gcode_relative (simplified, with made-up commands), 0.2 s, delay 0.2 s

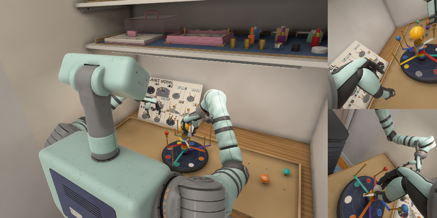R 461 -8 200, 0 1 -100, -17 99 1, 12, tips 13 26 104, 20 52 105, 5 51 105. L 531 237 195, -9 -15 -98, -87 50 0, 32, tips 13 -9 105, 13 -69 105, 5 -36 63. Base. Camera -220 -345 737, 72 50 -48, 54 -84 -6

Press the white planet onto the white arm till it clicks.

T1 G91 G1 X0.1 Y-0.4 Z0.1 A0.0 B0.0 C0.0 S0.4
T2 G91 G1 X-0.2 Y-0.4 Z0.2
